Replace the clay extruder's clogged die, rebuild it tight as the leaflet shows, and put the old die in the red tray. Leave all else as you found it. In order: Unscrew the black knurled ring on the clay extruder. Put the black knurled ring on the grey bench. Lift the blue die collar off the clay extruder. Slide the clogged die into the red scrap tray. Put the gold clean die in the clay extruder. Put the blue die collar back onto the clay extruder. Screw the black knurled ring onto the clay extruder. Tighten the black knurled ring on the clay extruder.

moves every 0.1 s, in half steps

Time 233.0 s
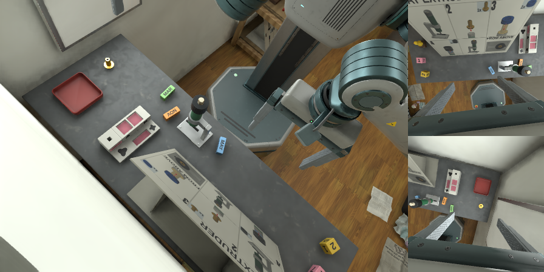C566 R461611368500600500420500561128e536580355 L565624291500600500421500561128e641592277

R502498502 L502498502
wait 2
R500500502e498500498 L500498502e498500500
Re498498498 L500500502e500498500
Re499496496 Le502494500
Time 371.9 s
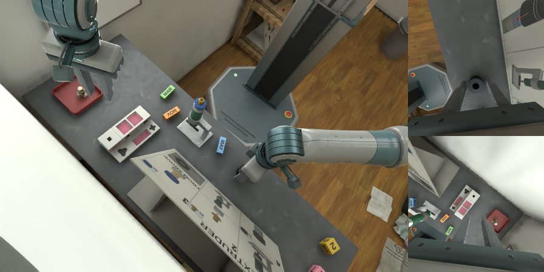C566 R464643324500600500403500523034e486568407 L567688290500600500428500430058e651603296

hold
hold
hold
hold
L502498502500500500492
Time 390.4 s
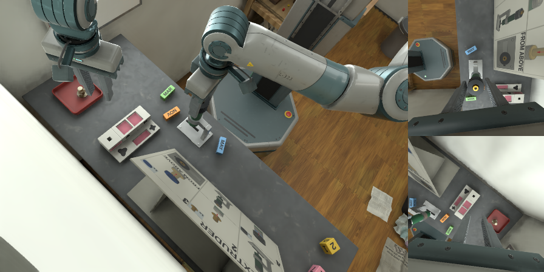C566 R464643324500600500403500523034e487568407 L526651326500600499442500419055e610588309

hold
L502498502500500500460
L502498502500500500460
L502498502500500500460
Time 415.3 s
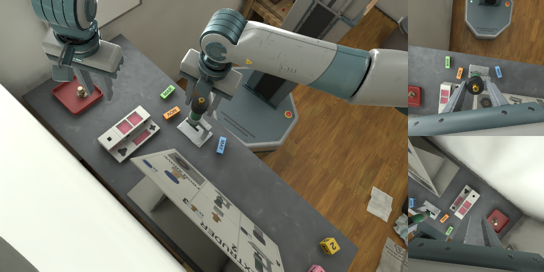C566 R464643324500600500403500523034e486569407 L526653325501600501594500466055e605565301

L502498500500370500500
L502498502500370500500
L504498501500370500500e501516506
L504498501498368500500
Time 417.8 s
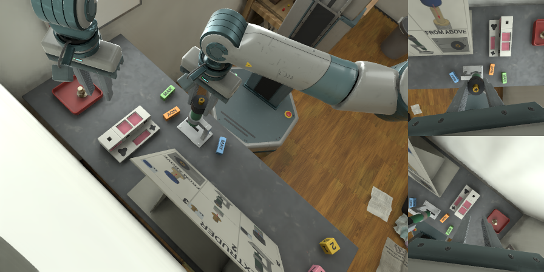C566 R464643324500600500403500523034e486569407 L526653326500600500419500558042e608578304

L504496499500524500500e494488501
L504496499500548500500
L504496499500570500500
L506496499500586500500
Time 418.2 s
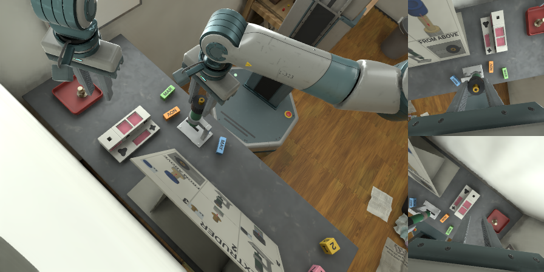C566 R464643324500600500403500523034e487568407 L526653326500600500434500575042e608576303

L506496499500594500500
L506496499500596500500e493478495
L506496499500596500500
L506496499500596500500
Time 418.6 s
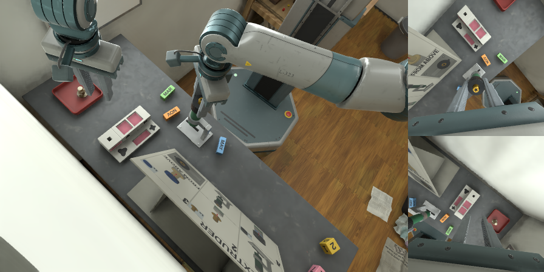C566 R463643324500600500403500523034e486568407 L526653326500600500475500597042e607573302

L506496499500596500500
L506496499500596500500
L506496499500592500500
L506496499500574500500
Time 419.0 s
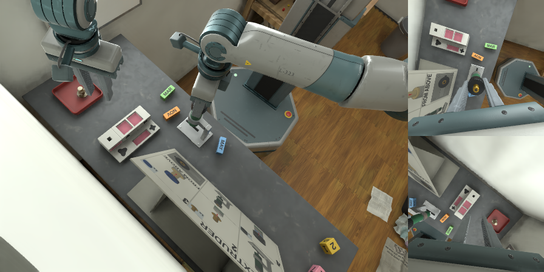C566 R463643324500600500403500523034e486568407 L526653326500600501536500593042e607571302

L506496497500554500500
L506496497500530500500
hold
hold
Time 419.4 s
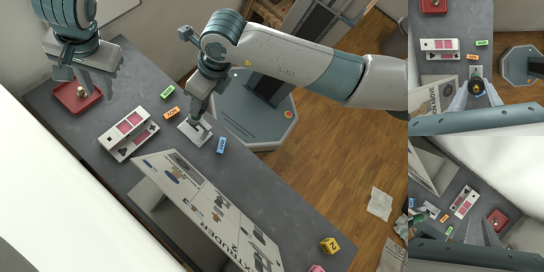C566 R463643324500600500403500523034e486568407 L526653326500600501557500582042e607570302

L506496497500502500500
hold
hold
hold
L506496497500510500500e496492501
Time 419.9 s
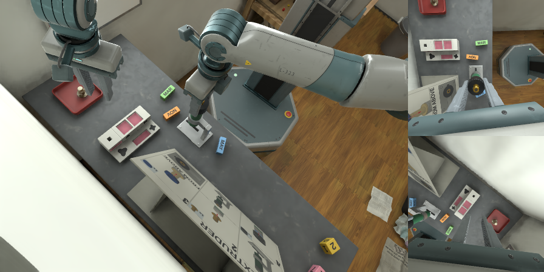C566 R463643324500600500403500523034e487568407 L526653326500600501558500581042e607570302

L506496497500522500500
L506496497500532500500
L506496497500534500500
L506496497500524500500
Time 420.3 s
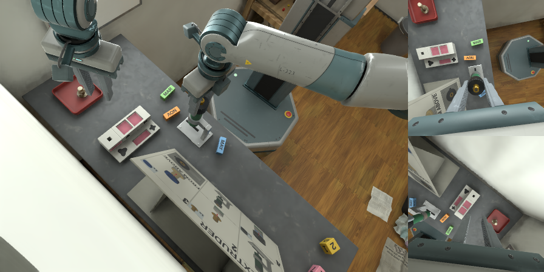C566 R463643324500600500403500523034e487568407 L526653326500600501571500570042e606569302

hold
hold
hold
L506496497500512500500
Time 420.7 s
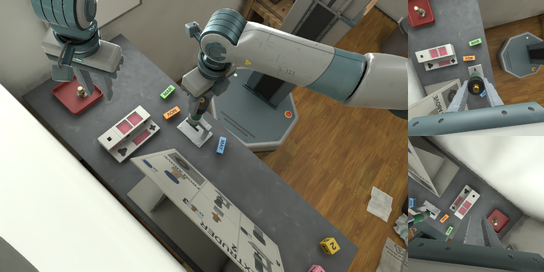C566 R463643324500600500403500523034e487568407 L526653326500600501574500568042e606569302

L506496497500524500500
L506496497500532500500
L506496497498534500500
L506496497498524500500
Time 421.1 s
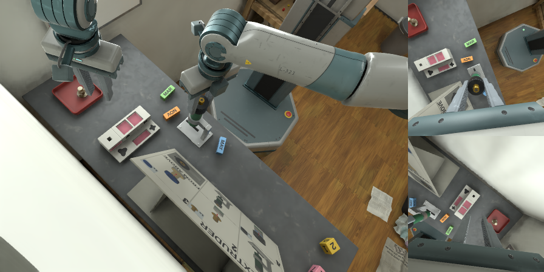C566 R464643324500600500403500523034e486568406 L526653326500600501584500554042e606569301

hold
hold
hold
L506496497500512500500
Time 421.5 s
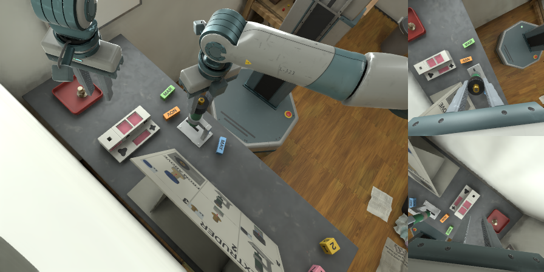C566 R463643324500600500403500523034e486568407 L526653326500600501586500551042e606568301

L506496497500522500500
L506496497500532500500
L506496497500534500500
L506496497500524500500
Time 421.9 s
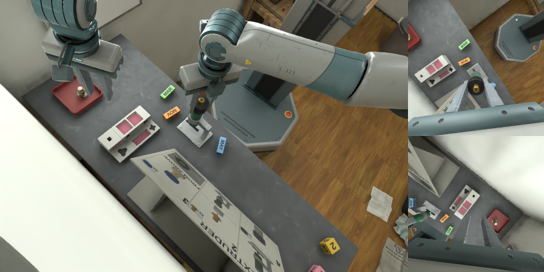C566 R463643324500600500403500523034e486568407 L526653326500600501593500537042e606568301

hold
hold
L506496497498502500500
hold
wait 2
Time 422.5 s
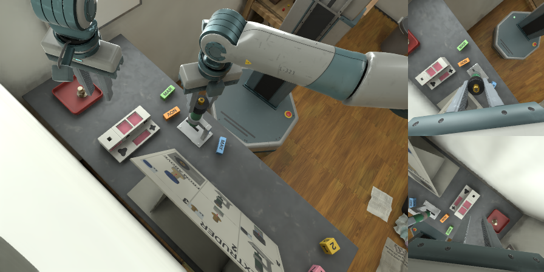C566 R463643324500600500403500523034e487568407 L526653326500600501595500532042e606568301

L506496497500512500500
L506496497498524500500
L506496497498534500500e496490501
L506496497498534500500
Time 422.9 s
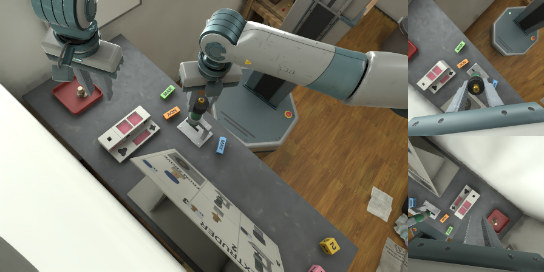C566 R464643324500600500403500523034e486568407 L526653326500600501598500520042e606568301

L506496497500526500500
hold
hold
hold
hold
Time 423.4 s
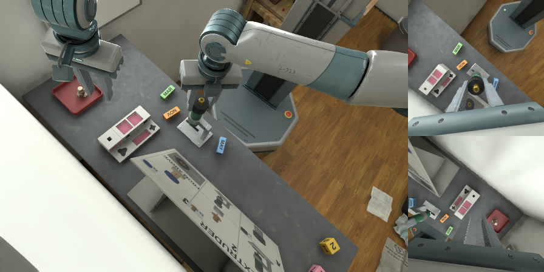C566 R463643324500600500403500523034e486568407 L526653326500600501599500513042e606567301

L506496499500512500500
L506496499500518500500
hold
hold
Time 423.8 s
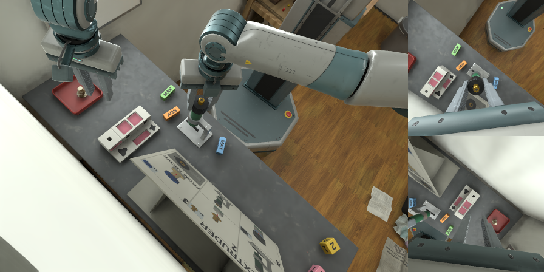C566 R464643324500600500403500523034e486568407 L526653326500600501600500507042e606567301

hold
L506494499498506500500
hold
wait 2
L506496499500512500500
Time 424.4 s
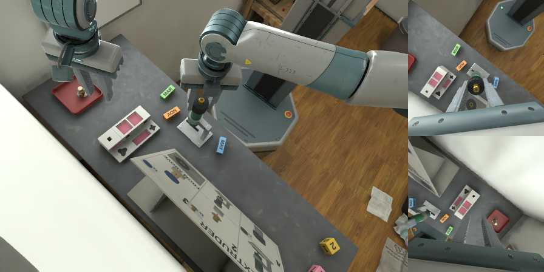C566 R463643324500600500403500523034e486568407 L526653326500600501600500506042e606566301

L506496497500520500500
hold
hold
L506496499
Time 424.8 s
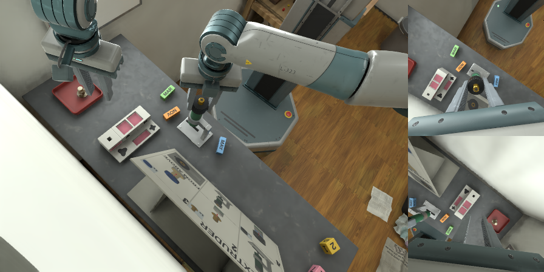C566 R463643324500600500403500523034e486568407 L526653325500600501600500500042e606566301

hold
hold
L506496499500512500500
L506496499500520500500
L504496501500524500500
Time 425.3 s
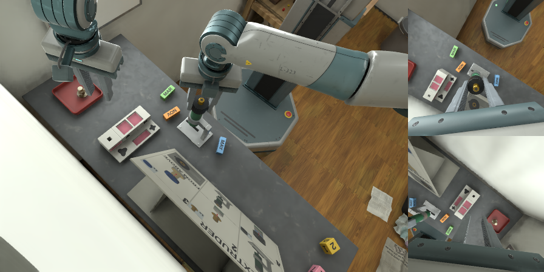C566 R464643324500600500403500523034e486569407 L526653325500600501600500497043e606566301

L504496501498526500500
hold
hold
hold
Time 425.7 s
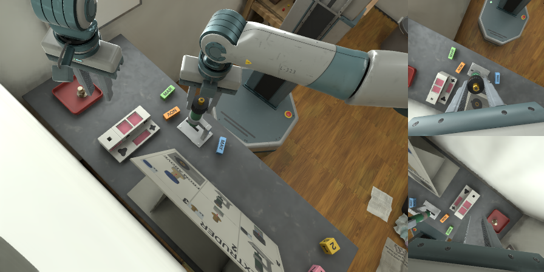C566 R464643324500600500403500523034e486568407 L526653325500600500599500488043e606566301

hold
L505496505502506500523
hold
L505496503
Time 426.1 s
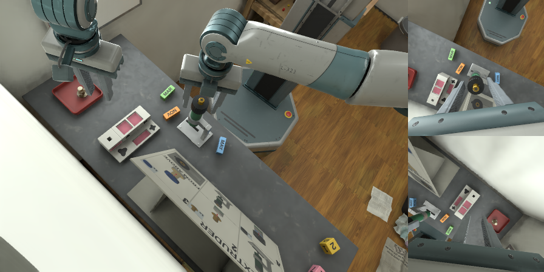C566 R464643324500600500403500523034e486568407 L526653325500600500599500486066e606566301

hold
L502496500
L502494500
L504484501
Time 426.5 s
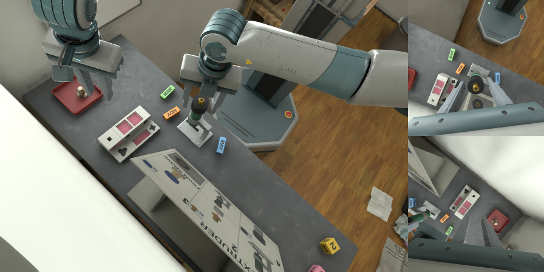C566 R464643324500600500403500523034e486569407 L526652325500600501599500485066e605566301

L504474501
L504462501
L502452500
L502438498e495462493
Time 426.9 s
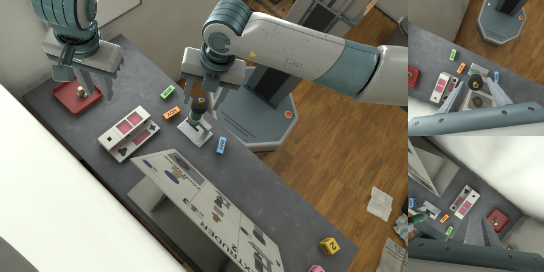C566 R464643324500600500403500523034e486569407 L526646325500600500599500485066e606563300

L502424498
L513422492500500500505
L533432479
L553454464500500500504
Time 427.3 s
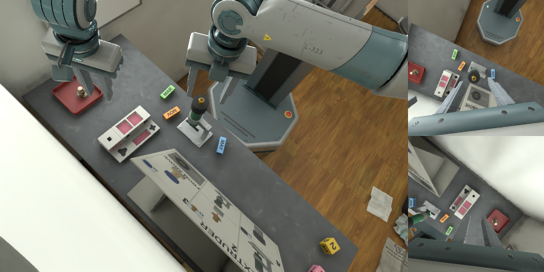C566 R463643324500600500403500523034e486569407 L528634323500600500599500485075e607556297

L567478451
L572494444500500500504
L576504442e568498455
L576506442500500500505
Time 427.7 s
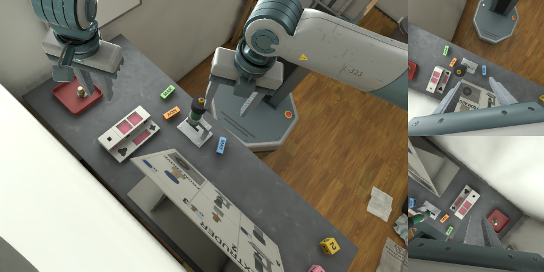C566 R464643324500600500403500523034e486569407 L540633314500600500599500485084e619554288

L576506442
L576506442500500498504
L578506441
L576506442500500498504
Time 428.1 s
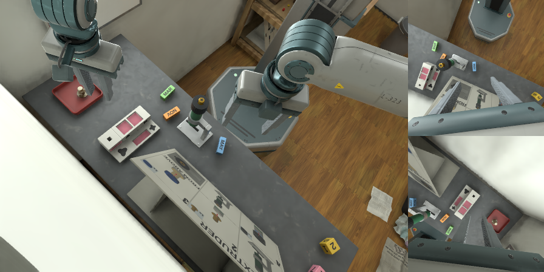C566 R464643324500600500403500523034e486568407 L552635304500600500599500485092e631554281

L574506444
L567506447500498500505
L560504454e556498481
L551502462500500500503e548494485
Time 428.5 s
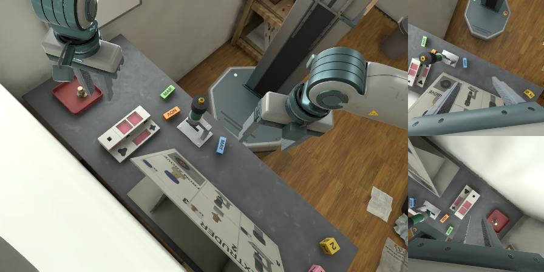C566 R464643324500600500403500523034e486568407 L563636295500600500599500486100e644554277

L542500469
L531500477
L520498485
L513498492
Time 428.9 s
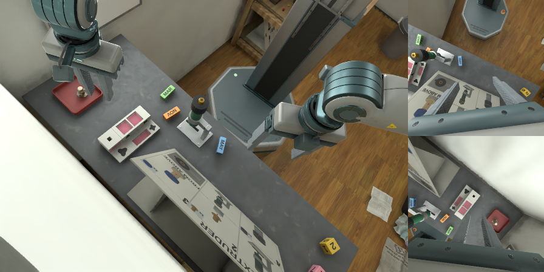C566 R464643324500600500403500523034e486569407 L568636291500600500599500485100e650553275

hold
L504498499
hold
hold
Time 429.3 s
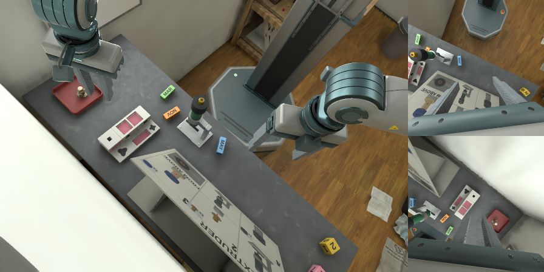C566 R464643324500600500403500523034e486569407 L568636291500600500599500485100e651553275

hold
hold
hold
hold
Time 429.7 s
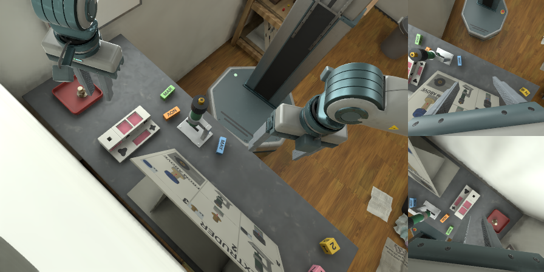C566 R464643324500600500403500523034e486569407 L568636291500600500599500485100e651553275

done
